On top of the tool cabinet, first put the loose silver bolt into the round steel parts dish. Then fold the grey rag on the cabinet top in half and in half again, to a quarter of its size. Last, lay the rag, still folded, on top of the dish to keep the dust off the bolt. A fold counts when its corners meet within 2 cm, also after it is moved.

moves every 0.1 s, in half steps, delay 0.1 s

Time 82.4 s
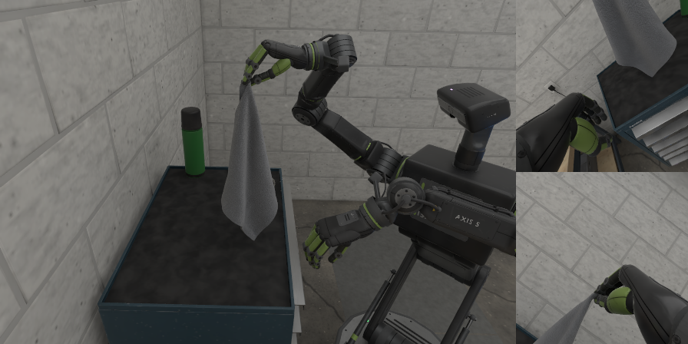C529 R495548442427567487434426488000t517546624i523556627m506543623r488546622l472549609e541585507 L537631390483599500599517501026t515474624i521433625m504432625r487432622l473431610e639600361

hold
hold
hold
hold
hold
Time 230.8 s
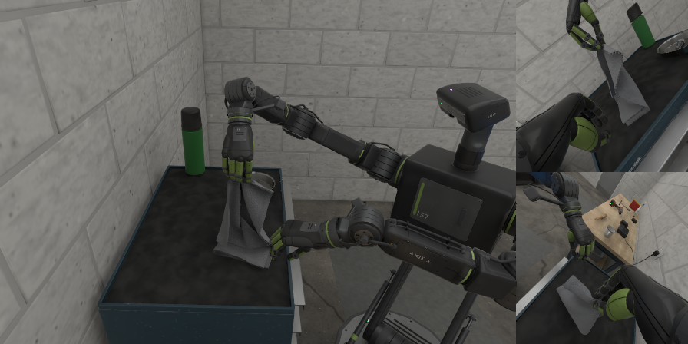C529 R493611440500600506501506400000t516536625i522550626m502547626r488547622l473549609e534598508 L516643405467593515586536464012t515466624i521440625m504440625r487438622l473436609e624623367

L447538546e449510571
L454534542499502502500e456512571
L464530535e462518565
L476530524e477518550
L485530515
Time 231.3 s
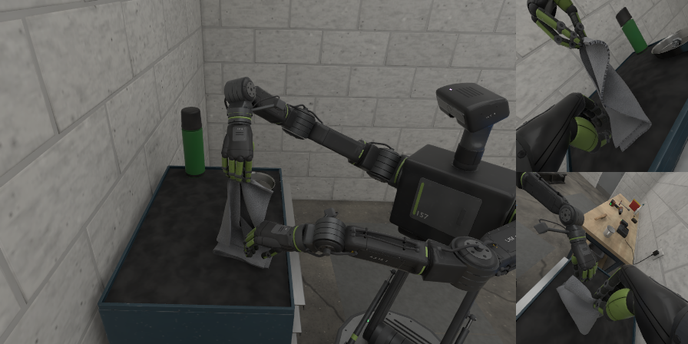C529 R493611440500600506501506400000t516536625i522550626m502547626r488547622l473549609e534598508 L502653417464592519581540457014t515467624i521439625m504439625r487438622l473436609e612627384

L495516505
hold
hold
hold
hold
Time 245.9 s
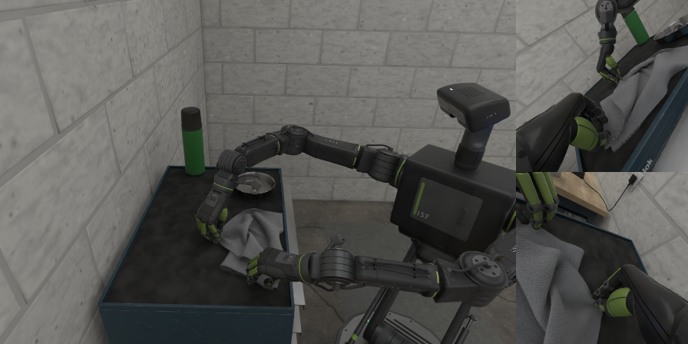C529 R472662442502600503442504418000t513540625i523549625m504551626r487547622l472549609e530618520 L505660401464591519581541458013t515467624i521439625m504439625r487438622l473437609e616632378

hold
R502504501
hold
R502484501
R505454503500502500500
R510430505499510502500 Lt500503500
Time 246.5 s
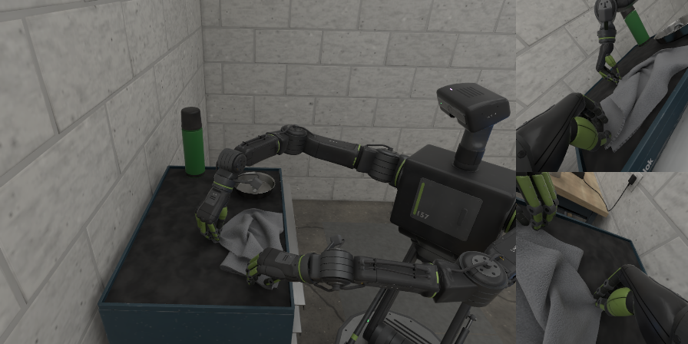C529 R471660442502600503442504419000t513541625i523551626m503552626r487547622l472549609e530618520 L504660401464591519581541458013t515467625i521439625m504439625r487438622l473437609e616632378

R520426511497524503500
R527434515497534505500
R528442519497536505500
R528446519495536505500
R530448518495538505500e512482520
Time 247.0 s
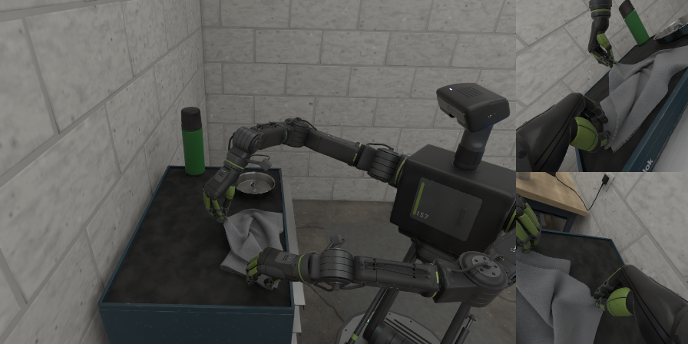C529 R476643446499600500424499436000t512541625i523551626m503552626r487547622l472549609e533614525 L505660401464591519581541458013t515467624i521439625m504439625r487438622l473437609e616632377

R534454517497538505500
R543462519497538505500
R554476522497538505500
R565488523498538507500
R569498524500538506500
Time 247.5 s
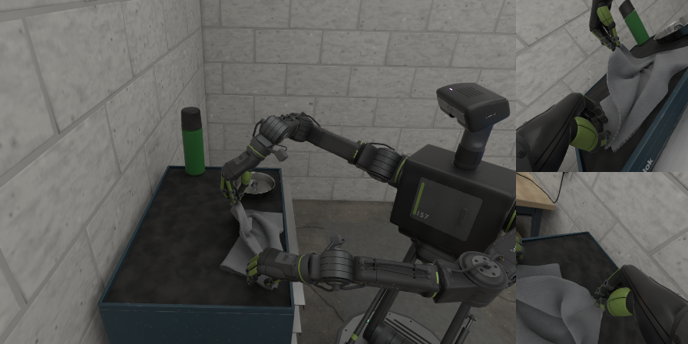C529 R487634451493600498406493466000t512541625i522551626m503553627r487547622l472549609e536611530 L505660401464591519581541458013t515467624i521439625m504439625r487438622l473437609e616632377

R571502523500536506500
R569502522500532506500m502487493
R562502520499530504500e504490501 Lt500503501
R546500514501524502500
R524498506
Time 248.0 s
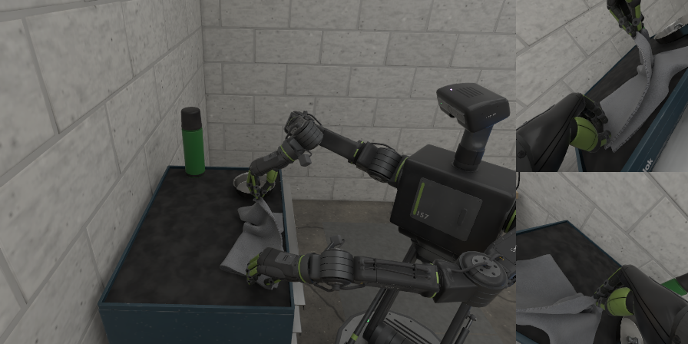C529 R504635458486599499401486496000t512543625i523551626m506554627r487547622l472549609e538611533 L505660401464591519581541458013t515467624i521439625m504439625r487438622l473437609e616632378

R508500500502502499500
hold
hold
hold
Lt499502501
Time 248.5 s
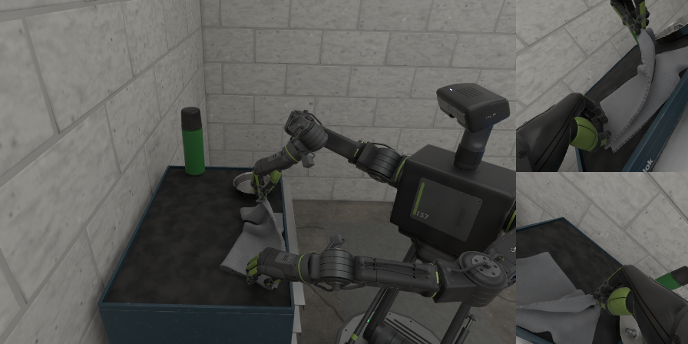C529 R505635458486599500401486499000t511545624i523551626m506553627r487547622l472549609e538610533 L505660401464591519581541458013t515467625i521439625m504439625r487438622l473437609e616632378

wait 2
L505488503496496495500
L506478507495492489500
L506480513493486483500
R504496501 L506488515490482478500t500499499
L508492514488482474500
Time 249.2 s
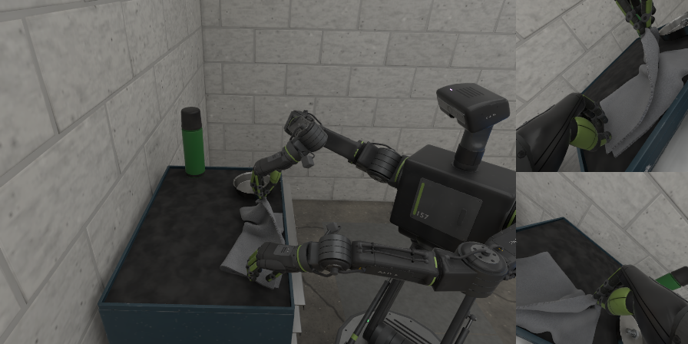C529 R505635458486599500401486499000t511545624i523551626m506553627r487547622l472549609e538610533 L505657403472595513588531463015t514469625i521439625m504439625r487438622l473437609e615627379

L508494514489482476500
L508504512490482478500
L507510509491486482500
L505508505495492491500
hold
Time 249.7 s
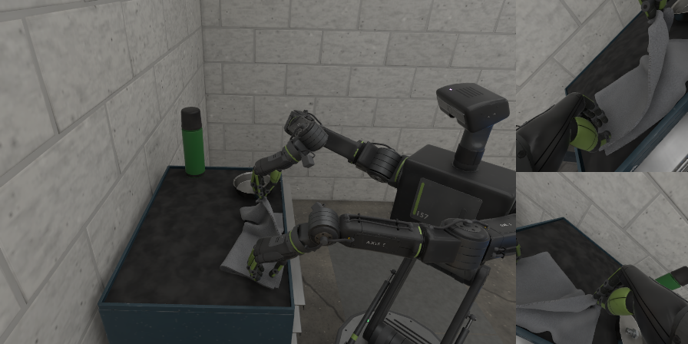C529 R505635458486599500401486499000t511545624i523551626m506553627r487547622l472549609e538610533 L507659406490600502596510475014t515468624i521439625m504439625r487438622l473437609e610619390

L506498500500500500500
hold
L504496501
hold
L504498501
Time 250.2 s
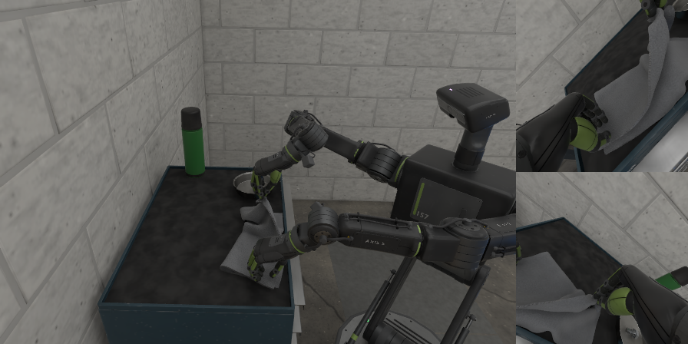C529 R505635458486599500401486499000t511545624i523551626m506553627r487547622l472549609e538610533 L507659406491600502596509475014t515468624i521439625m504439625r487438622l473437609e610619390

L508502500
L510502497
L508500498
hold
hold
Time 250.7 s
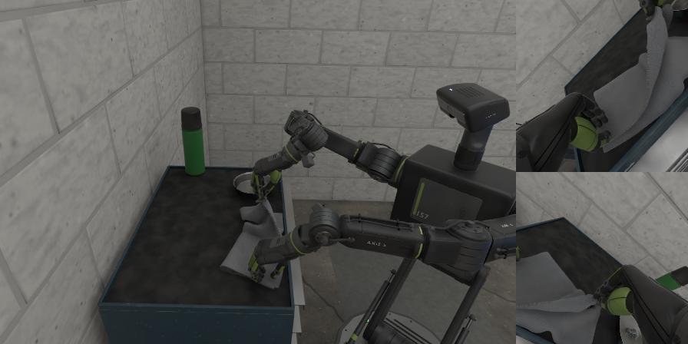C529 R505635458486599500401486499000t511545624i523551626m506553627r487547622l472549609e538610533 L508660405491600502596510475014t515468624i521439625m504439625r487438622l473437609e610619389

hold
L504498501
L504500501
L504502501
L504502499
L504502499
L502502501t501500500
L502502501
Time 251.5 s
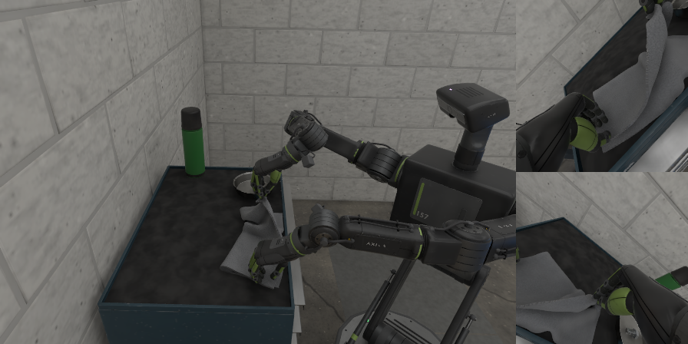C529 R505635458486599500401486499000t511545624i523551626m506553627r487547622l472549609e538610533 L508660406491600502596510475013t515467624i521439625m504439625r487438622l473437609e610620389

hold
L504500501
hold
hold
hold
L504502501
hold
Lt501500501
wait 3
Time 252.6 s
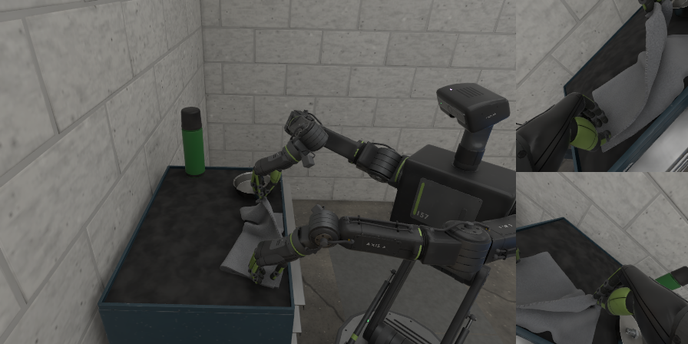C529 R505635458486599500401486499000t511545624i523551626m506553627r487547622l472549609e538610533 L508661406491600502596510475012t515466625i521439625m504439625r487438622l473437609e610620389

Lt501501500
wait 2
Lt500495500i500505500m500505500r500505500l500504500
hold
Lt500494500i500505500m500505500r500505500l500504500
Lt500494500i500506500m500506500r500506500l500504500
Lt500494500i500506500m500506500r500506500l500504500
Lt501492499i500507499m500506499r500506500l500504500
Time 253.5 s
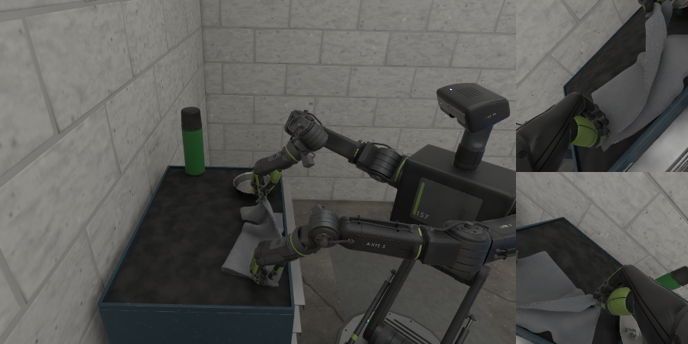C529 R505635458486599500401486499000t511545624i523551626m506553627r487547622l472549609e538610533 L508661406491600502596510475003t514462625i521444626m504444626r487445622l472442609e610620389

Lt501492499i500507498m500507499r501506500l500504500
Lt501492497m500503498l500506500
Lt503479491i499510496m501507496
Lt504467483i498516492m501510494
Lt505464481i498519491m501512494
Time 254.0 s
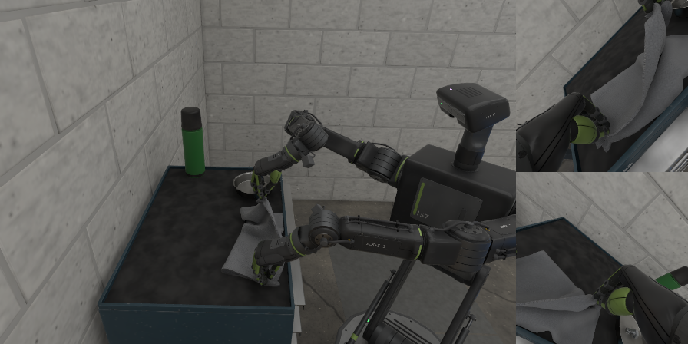C529 R505635458486599500401486499000t511545624i523551626m506553627r487547622l472549609e538610533 L508661406491600502596510475000t514458625i521450625m504448626r488453622l472450609e610620389

L504500499
hold
hold
L502482501
L502468501
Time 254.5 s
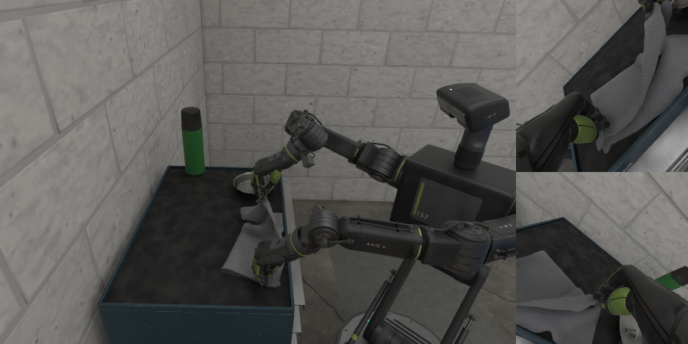C529 R505635458486599500401486499000t511545624i523551626m506553627r487547622l472549609e538610533 L508661406491600502596510475000t512451623i521449626m503449625r488453622l472451609e610620389

L503458503i498521490
L505458505
L505458505
L505460503
L504476501t503495498i499505498m501503498r500496500l500497500
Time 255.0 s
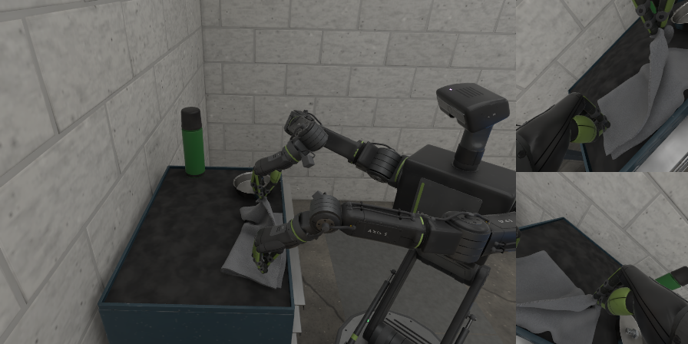C529 R505635458486599500401486499000t511545624i523551626m506553627r487547622l472549609e538610533 L508651407491600502596510475000t513451622i522450625m503449625r488453622l472451609e610616392

L504490501
hold
Lt502491496i499507497
Lt501494497i499505498m500502499
Lt501500499i499502499m499501500
Lt500501499m499500500
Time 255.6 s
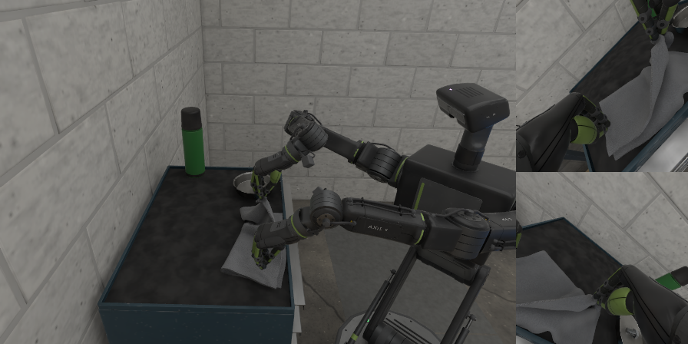C529 R505635458486599500401486499000t511545624i523551626m506553627r487547622l472549609e538610533 L508649407491600502596510475000t514454623i522448626m504449625r488449622l472448609e610614393

hold
Li500502500l500499500
L509506495500498500500t501503500i501498500m499496500r499497500l500496501
L516514491501496502500t501511501i501490501m499491501r500493500l499492501
L520518488501494502500t501516501i502486501m500487501r500488500l500490500
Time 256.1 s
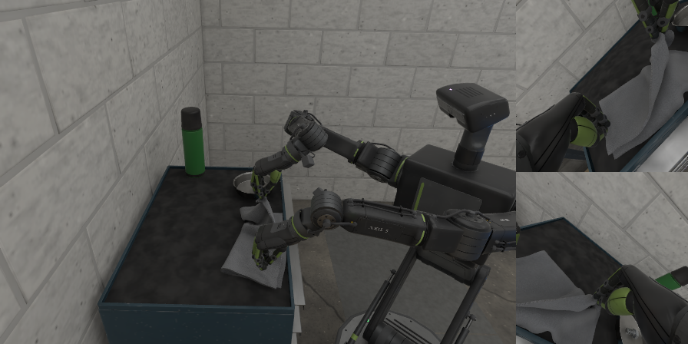C529 R505635458486599500401486499000t511545624i523551626m506553627r487547622l472549609e538610533 L508650406491600502597510476000t513457623i522448626m503447625r487447622l472445609e610614392

L519520486t500514501i500486501m501489500r500490500l501490500
L516520491502496499500t500508501i499494500r500493500l501493500
L513522494i498499499l500496500
L510524497500498500500t501500500r500498500e504504491
L506524500
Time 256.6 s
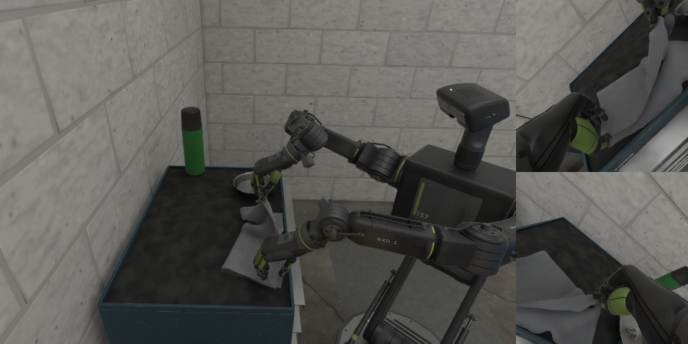C529 R505635458486599500401486499000t511545624i523551626m506553627r487547622l472549609e538610533 L512656404490599502597510480023t514473624i522435626m503434625r488435622l472433610e614616383

L504512501t501499500m501501499
Lm501501500
hold
hold
L506500498
L506504498
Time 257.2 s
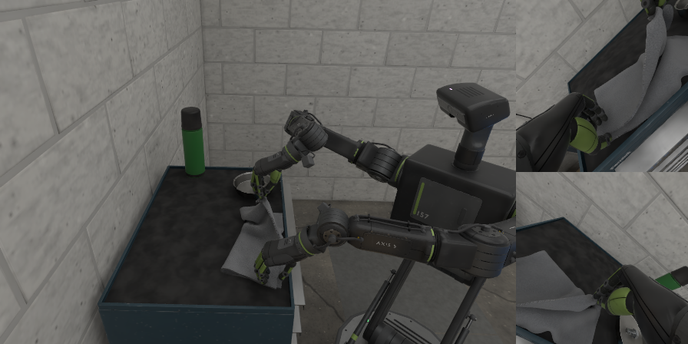C529 R505635458486599500401486499000t511545624i523551626m506553627r487547622l472549609e538609533 L512659404490599502597510480022t515472624i522435626m504435625r488434622l472433609e614616382

hold
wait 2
L504498501
L504500501
L504502499
L502502499
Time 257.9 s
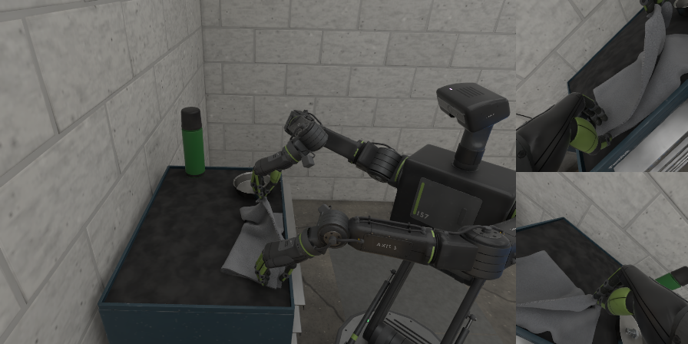C529 R505635458486599500401486499000t511545624i523551626m506553627r487547622l472549609e538609533 L512660404490599502597510480022t515472624i522435626m504435625r488434622l472433609e615617381

L502502499
L502502501
L504502501
L504502501
L504502499i499500500
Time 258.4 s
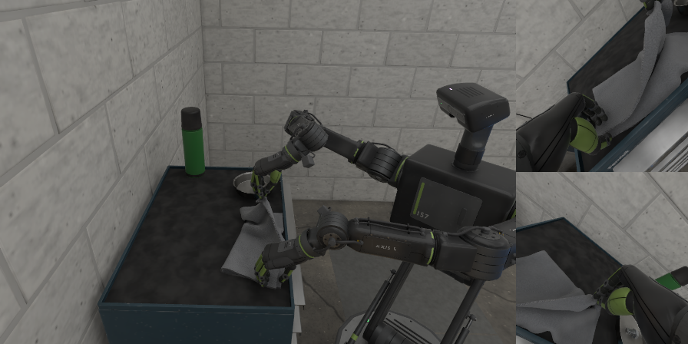C529 R505635458486599500401486499000t511545624i523551626m506553627r487547622l472549609e538609533 L512661404490599502597510480022t515472624i522435626m504435625r488434622l472433609e615617381

L504502499
L504502501
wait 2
Lt500496501i500507500m500505500r500506500l500506500
L502502499
Lt500495500i500507499m500505500r500506500l500506500
Lt500494500i500508500m500505500r500506500l501506500
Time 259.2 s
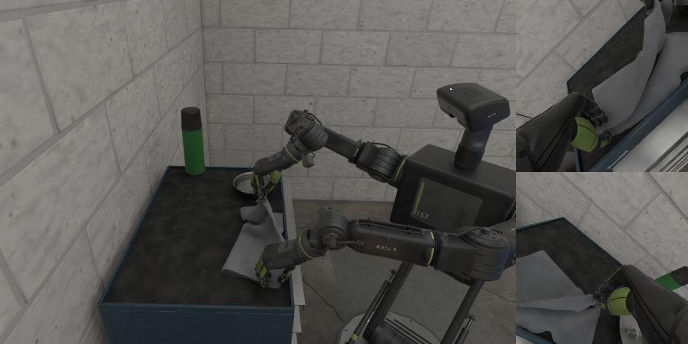C529 R505635458486599500401486499000t511545624i523551626m506553627r487547622l472549609e538609533 L512661404490599502597510480015t515469625i521439626m504439625r488439622l472437609e614618381

Lt500494500i500507500m500505500r500506500l500506500
Lt500494500i500508499m500505500r500506500l500506500
Lt500491499i500509498m500506500r500506500l500506500
Lt500496498i500505498m500506499r500506500l500506500
L504502501500500500500t501496498m500507499r500506499
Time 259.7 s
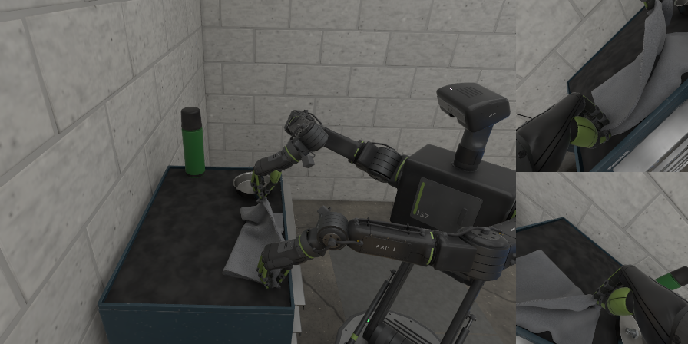C529 R505635458486599500401486499000t511545624i523551626m506553627r487547622l472549609e538609533 L512661404490599502597511480007t514466626i521444627m504444626r487448622l472446610e614618381

Lm500507499
L506502498m500506499
Lt504481495i499510497m500503498
Lt505468488i498517493m501506495
Lt508459481i498521490m501509494
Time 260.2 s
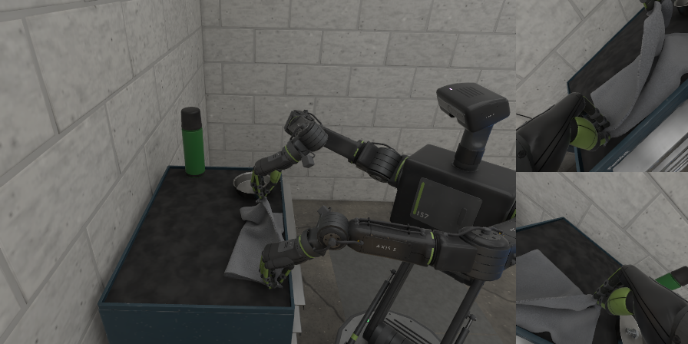C529 R505635458486599500401486499000t511545624i523551626m506553627r487547622l472549609e538609533 L512661404489599502597511480003t512468625i521449626m504450626r487453621l472451610e615618381

Lt508461481i497521490
hold
hold
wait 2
L501484502
L497470503
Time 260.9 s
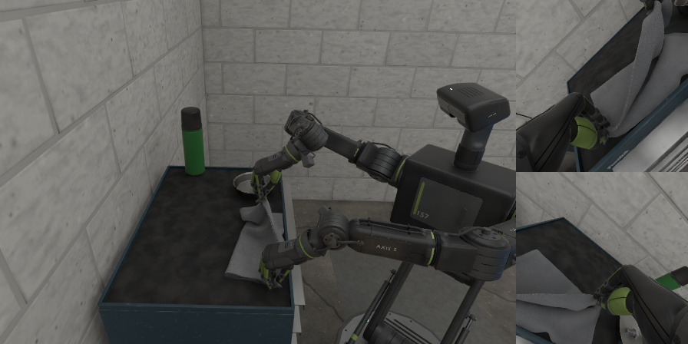C529 R505635458486599500401486499000t511545624i523551626m506553627r487547622l472549609e538609533 L512661404490599502597511480001t511465625i521450626m504448626r487453621l472451610e615618381

L495460504
L495458504
L495456505
L497460505
L499476502
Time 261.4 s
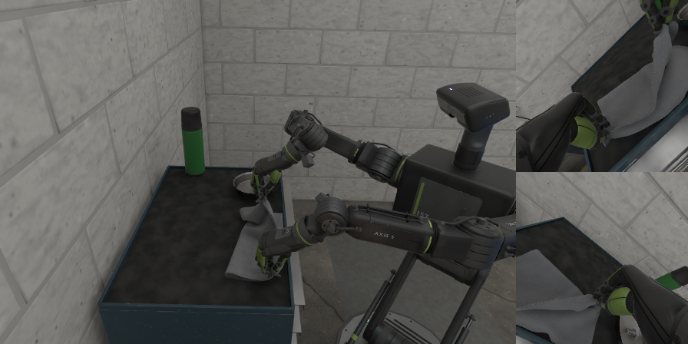C529 R505635458486599500401486499000t511545624i523551626m506553627r487547622l472549609e538609533 L510651405490599502597510480001t511465625i521450626m504448626r487453621l472451610e613615386

L502490499
hold
hold
hold
hold
L506514498
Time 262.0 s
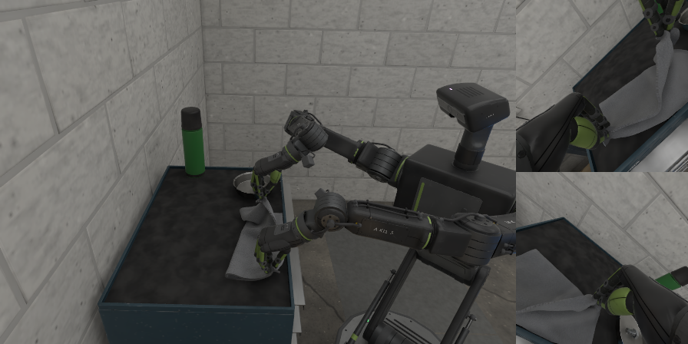C529 R505635458486599500401486499000t511545624i523551626m506553627r487547622l472549609e538609533 L509649405490599502597510480001t511465625i521450626m504448626r487453621l472451610e612614387

L507532496
L508540491
L506536492
L505522496
hold
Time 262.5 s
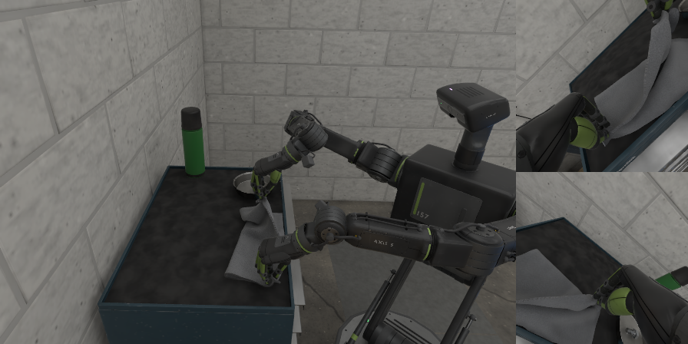C529 R505635458486599500401486499000t511545624i523551626m506553627r487547622l472549609e538609533 L510658403490599502597510480001t511465625i521450626m504448626r487453621l472451610e613617384

hold
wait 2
Lt507465484i498519491m501510495r500498501l500499500
Lt505481493i499504498m500500498r500492501l500494500
Lt504503499i500488500m500489499r500482501l499483501
Lt504513500i500486499m500483500r500481501l500479500
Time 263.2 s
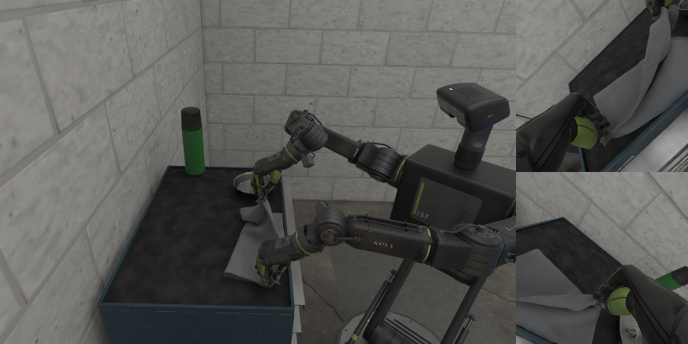C529 R505635458486599500401486499000t511545624i523551626m506553627r487547622l472549609e538609533 L510658403490599502597510480002t511464624i521449626m504446626r487451622l472449610e613618384

Lt504516500i500482499m500485499r501488499l501487500
Lm500491500r500492499l501493499
Lt500504500i500494500m500498500l501496499
hold
Lt500499500
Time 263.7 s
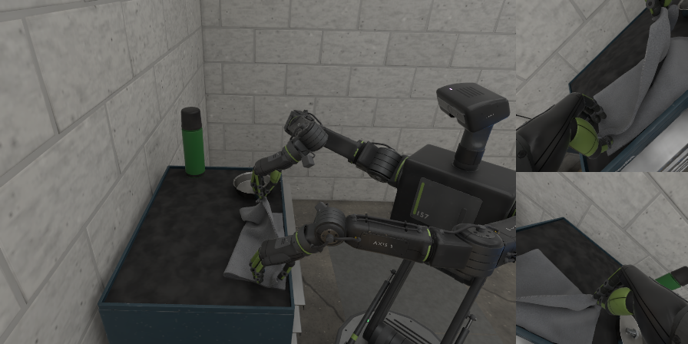C529 R505635458486599500401486499000t511545624i523551626m506553627r487547622l472549609e538609533 L510658403490599502597510480034t515478624i521429625m504429625r488430622l472429609e613618384

Lt500499500
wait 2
L504504501
L504508501
hold
L504500499
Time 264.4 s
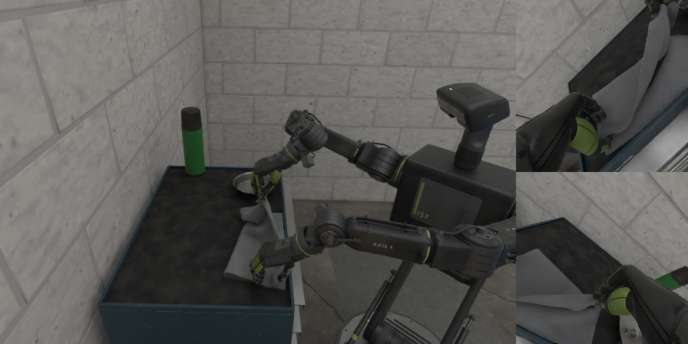C529 R505635458486599500401486499000t511545624i523551626m506553627r487547622l472549609e538609533 L510659403490599502597510480033t515477624i521429625m504429625r487429622l473427609e613619384

hold
hold
Lt500496500i500504500m500505500r500505500l500505500
hold
Lt500496500i500504500m500505500r500505500l500505500
Lt500497500i500504500m500505500r500505500l500505500
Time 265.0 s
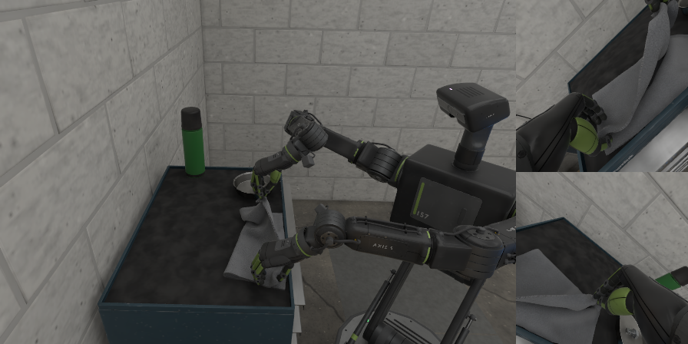C529 R505635458486599500401486499000t511545624i523551626m506553627r487547622l472549609e538609533 L510660403490599502597510480026t515474624i521433625m504434625r487434622l473431609e613619383

Lt500497500i500504500m500505500r500505500l500505500
Lt500497500i500504500m500505500r500505500l500505500
Lt500496500i500504500m500505500r500505500l500505500
Lt500496500i500504500m500505500r500505500l500505500
Lt500496500i500504500m500506500r500505500l500505500
